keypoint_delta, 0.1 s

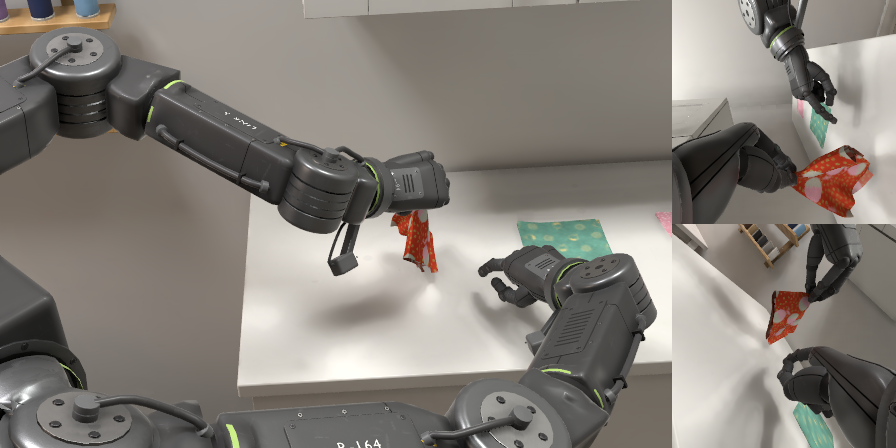R 186 734 835, -3 91 41, -49 -37 79, 0, tips 27 66 79, 24 93 102, 5 34 54, -8 32 49, -18 32 45. L 77 617 889, 12 63 77, -99 17 1, 0, tips 12 -32 106, 18 -41 105, 5 -41 107, -11 -38 102, -23 -40 92. Camera 1606, -3 59 81, 100 4 0

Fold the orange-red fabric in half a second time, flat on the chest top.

R500500500t500500501m500500500r500500500l500499501 L467514500507500501515495501t502480492i499510496m500508496r500500500l500500500
